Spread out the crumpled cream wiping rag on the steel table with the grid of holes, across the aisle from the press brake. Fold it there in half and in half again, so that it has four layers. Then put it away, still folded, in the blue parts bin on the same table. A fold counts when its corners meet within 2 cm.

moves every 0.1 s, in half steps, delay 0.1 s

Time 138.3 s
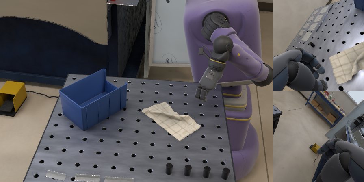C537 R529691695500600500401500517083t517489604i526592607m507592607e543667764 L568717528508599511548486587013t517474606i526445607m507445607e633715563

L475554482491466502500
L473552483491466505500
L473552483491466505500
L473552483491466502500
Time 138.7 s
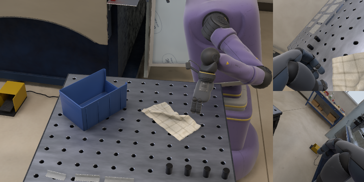C537 R529691695500600500401500517083t517489604i526592607m507592607e543667764 L562729523504600506524493597013t517474606i526445607m507445607e631718563

L477554485491468502500
L483554489493474504500
L491552495497486503500
L497550500e503506503
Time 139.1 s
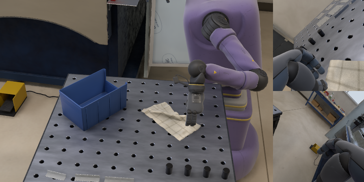C537 R529691695500600500401500517083t517489604i526592607m507592607e543667764 L557742519501600500501500600013t517474606i526445607m507445607e627720562

L502542499
L503530500
L501514502
L503510503
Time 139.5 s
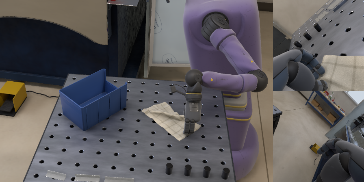C537 R530691695500600500401500517083t517489604i526592607m507592607e543667764 L556751519500600500500500600013t517474606i526446606m507446606e628722563

hold
hold
L505506496i500499501m500499501
L504502489502504499500t501501500
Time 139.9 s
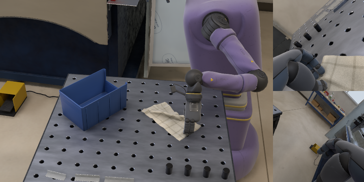C537 R530691695500600500401500517083t517489604i526592607m507592607e543667764 L556751519500600500500500600012t516474606i526446606m507446606e628722563

L505500478500508500500m500498501
L504500471500510500500
L503500469501510502500t500500499i500499500e494506500
L501500470501512502500m500497501e490522503
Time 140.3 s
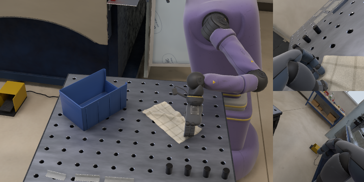C537 R529691695500600500401500517083t517489604i526592607m507592607e543667764 L556750514501600500506500600013t517475606i526447606m507447606e628721563

L498500470500514500500
L496500470500514500500
L492500472500514500500t500500501
L491500474500514500500t500499500i500501500m500499500
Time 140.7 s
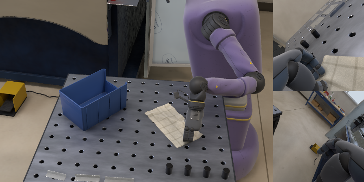C537 R529691695500600500401500517083t517489604i526592607m507592607e543667764 L555751507501600500515500599013t517475605i526447606m507447606e626724562

L490498472498516501500t500496499i500503499m500501500
L490498472498516501500
L487498472501516502500
L485496473501518502500t500499500i500501500
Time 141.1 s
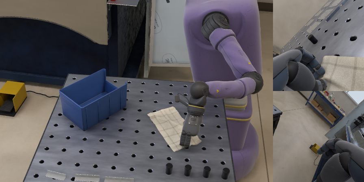C537 R529691695500600500401500517083t517489604i526592607m507592607e543667764 L552751501501600500526500596008t517472604i526448605m507448605e623723561

L485496476498518501500
L486496478498516501500
L493496485t500501501
Li500500501
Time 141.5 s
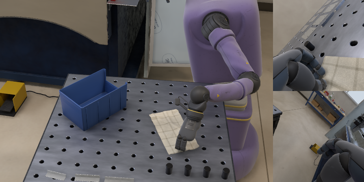C537 R529691695500600500401500517083t517489604i526592607m507592607e543667764 L549751495501600500538500593007t517471604i526449605m507449605e619721559

hold
hold
L504476507500502500500t500501500
L506454516t500505501i500495501m500495501
L515448537502496499500t500513501i500486501m500486501e514488501
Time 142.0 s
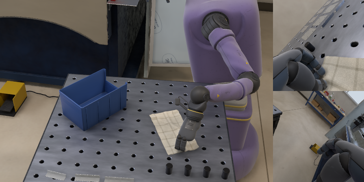C537 R529691695500600500401500517083t517489604i526592607m507592607e543667764 L549749495500600500538500592009t517472605i526448606m507448606e619721559

L525454558506492498500t500518500i500481500m500483500e525486505
L530458574509492498500i500485500m500486500e530496511
L534460584510490497500m500491499
L536460590510488497500
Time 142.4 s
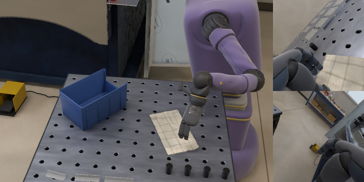C537 R529691695500600500401500517083t517489604i526592607m507592607e543667764 L553739507501600503534496594041t517488606i526432607m507432607e624719560

L537460591510488497500t500502500
L538462588509490495500
L538462588510490497500e518498509
L537460591510488497500e522482505
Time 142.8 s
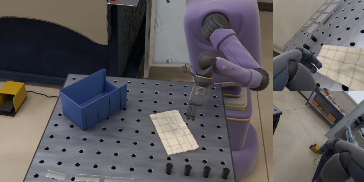C537 R529691695500600500401500517083t517489604i526592607m507592607e543667764 L560731526503599510526490596049t517492606i526428607m507428607e630720563

Re498502501 L537460591510488497500e524468503
L536462590510490497500e531454506
L535466583510490497500e533438509
L524478553e521456506
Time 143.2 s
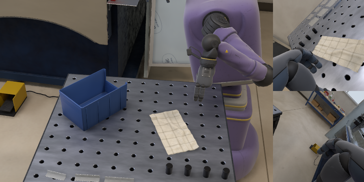C537 R529691695500600500401500517083t517489604i526592607m507592607e543667764 L568723546503599516517483597049t517492606i526428607m507428607e636714565

L508488519504498499500e504482499
Le497492497
L501498502
hold
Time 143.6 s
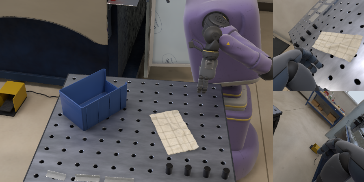C537 R529691695500600500401500517083t517489604i526592607m507592607e543667764 L570720552504598520514480597049t517492606i526428607m507428607e639709566

L497500497498498501500
L478514474496490501500
L458530449492480499500
L446538438489474499500
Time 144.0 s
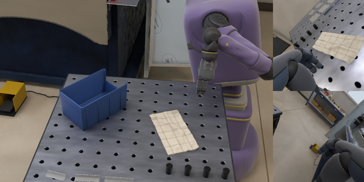C537 R530691695500600500401500517083t517489604i526592607m507592607e543667764 L568722550503598518511481598049t517492606i526428607m507428607e638708565

L444538437487474500500e440508466
L444536437487476500500e435518469
L444536437487474500500e432516471
L444536437487474500500e431510474
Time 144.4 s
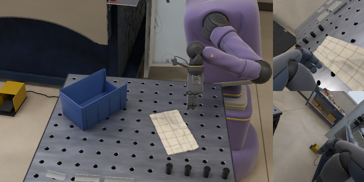C537 R530691695500600500401500517083t517489604i526592607m507592607e543667764 L556731536501599511492489599049t517492606i526428607m507428607e626709559

L447536440486476502500e434508477
L459540451487480500500e445510484
L468542465493486501500
L483544483496492501500
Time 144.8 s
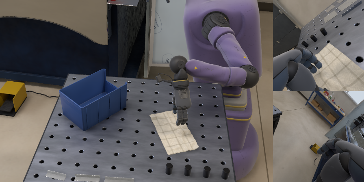C537 R530691695499600500401500517083t517489604i526592607m507592607e543667764 L545740522500600502475498597049t517492606i526428607m507428607e613711554

L496540495
L504534499
L503524500
L501512502
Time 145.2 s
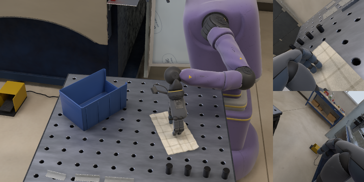C537 R530691695500600500401500517083t517489604i526592607m507592607e543668764 L543750520500600500472500596049t517492606i526428607m507428607e611712554

hold
hold
Lt500494500i500505500m500505500
L503502503
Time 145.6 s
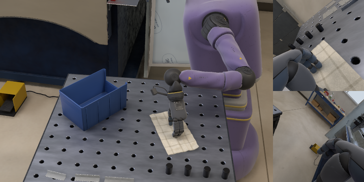C537 R530691695500600500401500517083t517489604i526592607m507592607e543668764 L543751520500600499472501596049t517492606i526428606m507428606e611712554

hold
L503502503t500496500i500505500m500505500
L503500503t500496500
Lt500496500i500504500m500504500
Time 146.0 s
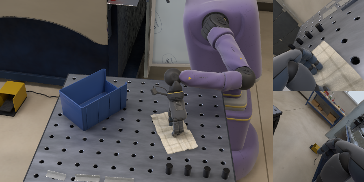C537 R529691695500600500401500517083t517489604i526592607m507592607e543668763 L542751520500600499472501596038t517487606i526434606m507434606e611712554

Lt500496500i500504500m500504500
Lt500496500i500504501m500504501
L503498503t500496500i500504501m500504501
Lt500496500i500504500m500504500
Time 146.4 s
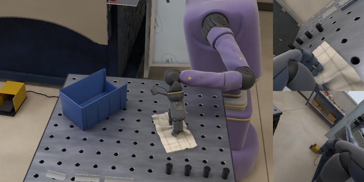C537 R529691695500600500401500517083t517489604i526592607m507592607e543668764 L542751520500600499472501596029t517483606i526438606m507438606e611713554

Lt500495500i500505500m500505500
Lt500495500i500505500m500505500
Lt500495500i500505500m500505500
Lt500495500i500505500m500505500
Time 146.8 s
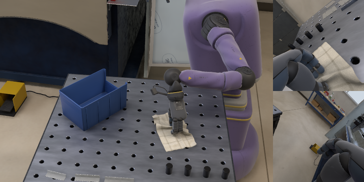C537 R529691695500600500401500517083t517489604i526592607m507592607e543668764 L542750520500600499472500596018t517478606i526444606m507444606e611713554

Lt500495500i500505500m500505500
Lt500495500i500505500m500505500
Lt500495500i500505500m500505500
Lt500494500i500505500m500505500
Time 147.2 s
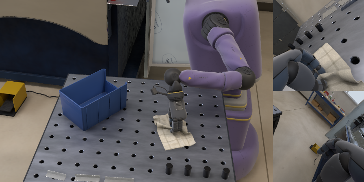C537 R529691695500600500401500517083t517489604i526592607m507592607e543668764 L542751520500600500472500596007t517472606i526450606m507450606e611713554

Lt500494499i500504500m500504500
Lt500494499i500505500m500505500
Lt500494500i500505500m500505500
L504494502i500505500m500505500
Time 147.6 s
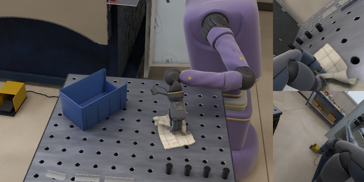C537 R529691695500600500401500517083t517489604i526592607m507592607e543668764 L542750520499600500472500596000t517468606i526455607m507455607e611713554

L502476506t500495499i500503499m500502499
L501454507t501490497i500506497m500505498
L499440511i500507497
L499438517503500500500e486484493
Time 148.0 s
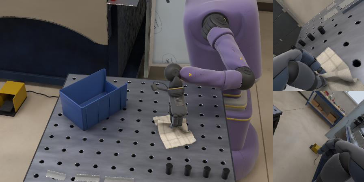C537 R529691695500600500401500517083t517489604i526592607m507592607e543668764 L542744521500600500472500596000t517468607i526455608m507455608e611712554

L495438522510500502500
Re498502501 L495438528514500504500e481480493
Re497504503 L494440531517500504500i500506497e488458492
L494444531517500504500e494442492
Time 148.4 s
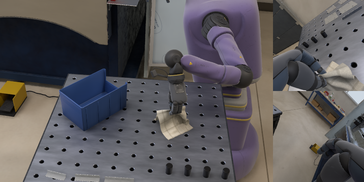C537 R529691695500600500401500517083t517489604i526592607m507592607e543667764 L541731526497600507472492596000t517468607i526456608m507456608e608709553

L497464521511500504500e493460495
L499486508
L501496502
hold
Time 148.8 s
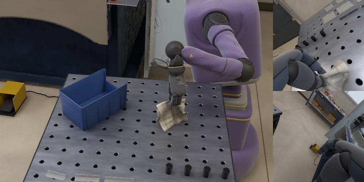C537 R530691695500600500401500517083t517489604i526592607m507592607e543667764 L540726529495599514472485595000t517468607i526456608m507456608e608701552

hold
hold
hold
hold
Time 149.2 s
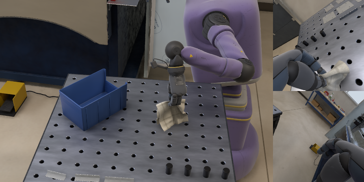C537 R529691695500600500401500517083t517489604i526592607m507592607e543667764 L540726529495599514472485595000t517468607i526456608m507456608e608701552

hold
hold
hold
hold
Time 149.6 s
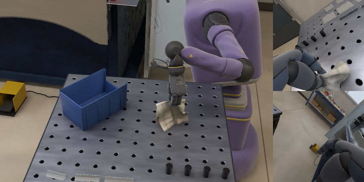C537 R529691695500600500401500517083t517489604i526592607m507592607e543667764 L540726529495599514472485595000t517468607i526456608m507456608e608701552

hold
hold
hold
hold
L513494478496494498500
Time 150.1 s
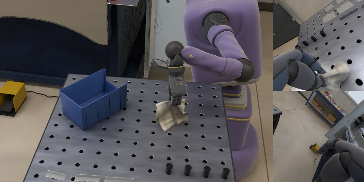C537 R529691695500600500401500517083t517489604i526592607m507592607e543667764 L540726529495599514472485595000t517468607i526456608m507456608e608701552

L524494457492488496500
L528498450493486498500
L527504451496484498500e498516501
L525516453501484502500e497532503
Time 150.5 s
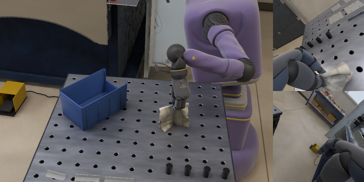C537 R529691695500600500401500517083t517489604i526592607m507592607e543667764 L543725521496599510465489593000t517468607i526456608m507456608e609701552

L524528454505488503500e497534503
L524536454507492505500
L522542458507496505500
L522544461508500504500
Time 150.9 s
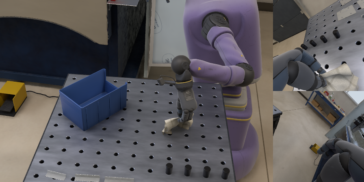C537 R529691695500600500401500517083t517489604i526592607m507592607e543668764 L549732511493599513456486589000t517468607i526456608m507456608e609708553

L522542461508500504500
L522538461
L520536462
L520534462498500501500
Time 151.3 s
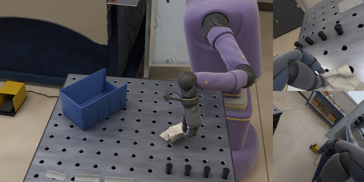C537 R529691695500600500401500517083t517489604i526592607m507592607e543668764 L553742502491598518456480588000t517468607i526456608m507456608e611710553

L519530466e493522504
L513516481e490518501
L505504493
hold
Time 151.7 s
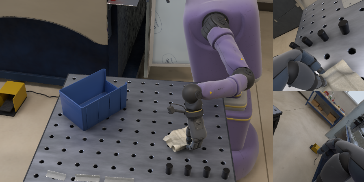C537 R529691695500600500401500517083t517489604i526592607m507592607e543668764 L556749495491598518457480588000t517468607i526456608m507456608e610713554

hold
hold
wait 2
L500494503
hold
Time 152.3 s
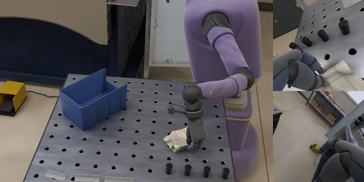C537 R529691695500600500401500517083t517489604i526592607m507592607e543667764 L557749495491598518457480588000t517468607i526456608m507456608e610713554

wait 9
Lt500493498i500503498m500502499
Lt500504499i500492500m500492500
Lt500515499i500481499m500482500
Lt500520499i500478499m500479500
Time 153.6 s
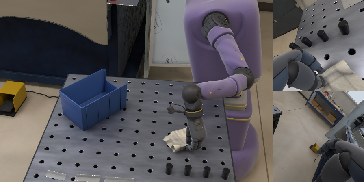C537 R529691695500600500401500517083t517489604i526592607m507592607e543667764 L556748495491598518457480588001t517469606i526452608m507452608e610713554

Lm500486499
Lm500492499
hold
Lt500501500
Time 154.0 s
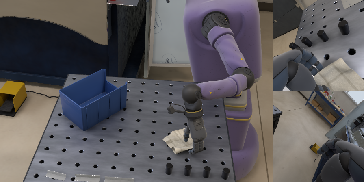C537 R529691695500600500401500517083t517489604i526592607m507592607e543667764 L556748495491598518457480588038t517487606i526433607m507433607e610713554

hold
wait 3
L504482502
L505456503
L511446509500508500500
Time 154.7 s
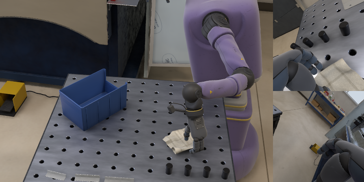C537 R529691695500600500401500517083t517489604i526592607m507592607e543667764 L557746495491598518457480588040t517487606i526432607m507432607e610713554

L521454516500520500500
L534464521498528501500
L540472526498534501500e548504514
Re499500498 L543476526500536500500e551502517
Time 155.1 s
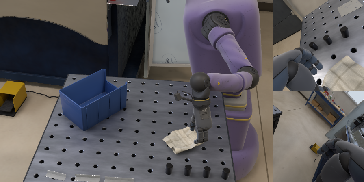C537 R529691695500600500401500517083t517489604i526592607m507592607e543667764 L562737499494598518471480594040t517487606i526432607m507432607e615712555

L543478526500536500500
L542478528500536500500
L543476529500536500500
L544476528500536500500
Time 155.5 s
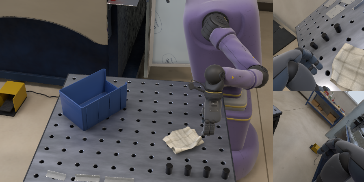C537 R529691695500600500401500517083t517489604i526592607m507592607e543667764 L571733505500598519498481598040t517487606i526432607m507432607e626714560

L544476528501536502500
L542478528501536502500
L542478528498536501500
L532482523498528501500
